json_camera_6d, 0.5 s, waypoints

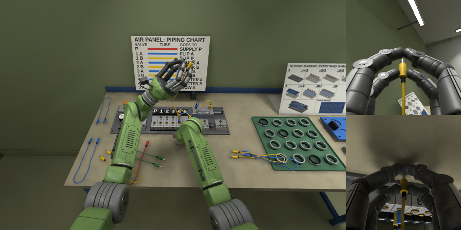R 51 122 877, -8 27 96, -96 23 -14, 0, tips 19 -7 146, 18 5 146, -18 13 147, -18 -12 147. L 40 -164 563, 73 -61 -31, 42 76 -50, 0, tips 18 6 146, 18 -6 146, -18 -12 147, -18 12 147. Base. Head 0 46. Camera 741, 0 -70 -72
{"right": {"position": [0.051, 0.122, 0.877], "rotation": [0.255, 0.937, -0.238, -0.964, 0.226, -0.141], "gripper": 0.000, "thumb": [0.019, -0.007, 0.146], "index": [0.018, 0.005, 0.146], "middle": [-0.018, 0.013, 0.147], "ring": [-0.018, -0.012, 0.147]}, "left": {"position": [0.040, -0.164, 0.563], "rotation": [-0.539, -0.237, -0.808, 0.420, 0.756, -0.502], "gripper": 0.000, "thumb": [0.018, 0.006, 0.146], "index": [0.018, -0.006, 0.146], "middle": [-0.018, -0.012, 0.147], "ring": [-0.018, 0.012, 0.147]}, "base": [0.000, 0.000, 0.000], "head": [0.000, 0.798]}

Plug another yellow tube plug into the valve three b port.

{"right": {"position": [0.051, 0.119, 0.871], "rotation": [0.240, 0.935, -0.259, -0.968, 0.212, -0.133], "gripper": 0.000, "thumb": [0.019, -0.004, 0.145], "index": [0.018, 0.000, 0.143], "middle": [-0.018, 0.004, 0.144], "ring": [-0.018, -0.003, 0.143]}, "left": {"position": [0.023, -0.155, 0.583], "rotation": [-0.250, -0.208, -0.946, 0.469, 0.828, -0.306], "gripper": 0.000, "thumb": [0.018, 0.005, 0.145], "index": [0.018, -0.001, 0.144], "middle": [-0.018, -0.004, 0.144], "ring": [-0.018, 0.004, 0.145]}, "base": [0.000, 0.000, 0.000], "head": [0.000, 0.799]}
